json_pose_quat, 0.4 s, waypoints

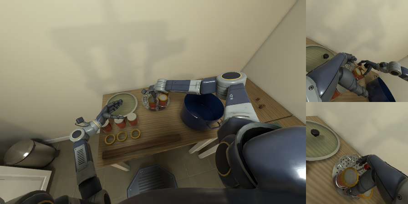R 613 -137 142, 0 0 -100, 99 11 0, 88, tips 15 -5 124, 24 98 126, 6 98 126, -10 40 66, -21 39 60. L 481 91 237, 4 -100 -7, -100 -4 0, 96, tips 15 12 123, 21 -106 124, 4 -106 125, -12 -107 121, -28 -103 103. Base. Camera 107 -18 743, 60 -14 -79, -23 -97 0
{"right": {"position": [0.613, -0.137, 0.142], "rotation": [0.000, -0.669, -0.744, 0.000], "gripper": 0.088, "thumb": [0.015, -0.005, 0.124], "index": [0.024, 0.098, 0.126], "middle": [0.006, 0.098, 0.126], "ring": [-0.010, 0.040, 0.066], "little": [-0.021, 0.039, 0.060]}, "left": {"position": [0.481, 0.091, 0.237], "rotation": [0.473, 0.527, -0.508, 0.491], "gripper": 0.096, "thumb": [0.015, 0.012, 0.123], "index": [0.021, -0.106, 0.124], "middle": [0.004, -0.106, 0.125], "ring": [-0.012, -0.107, 0.121], "little": [-0.028, -0.103, 0.103]}, "base": [0.000, 0.000, 0.000]}

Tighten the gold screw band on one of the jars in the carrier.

{"right": {"position": [0.613, -0.136, 0.131], "thumb": [0.015, -0.005, 0.125], "little": [-0.022, 0.039, 0.059]}, "left": {"position": [0.481, 0.091, 0.236], "thumb": [0.016, 0.013, 0.123], "ring": [-0.012, -0.107, 0.122], "little": [-0.028, -0.105, 0.103]}}
